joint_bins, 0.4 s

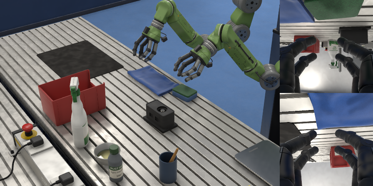R joints 18 13 46 85 141 138 29, 624 -319 89, 61 3 -79, 0 100 4, 33, tips 18 -25 147, 18 24 147, -18 24 147, -18 -25 147. L joints -37 4 43 95 118 108 75, 596 -44 108, 84 -6 -54, 7 100 0, 38, tips 18 27 147, 18 -27 147, -18 -27 147, -18 27 147. Torso joints 596. Camera 1649 1285 1055, -45 -72 -52, -83 55 -3

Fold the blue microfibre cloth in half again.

128 160 150 40 82 182 76 69 128 128 128 128 128 128 128 128 128 128 128 128 170 103 160 148 140 176 71 80 128 128 128 128 128 128 128 128 128 128 128 128 128
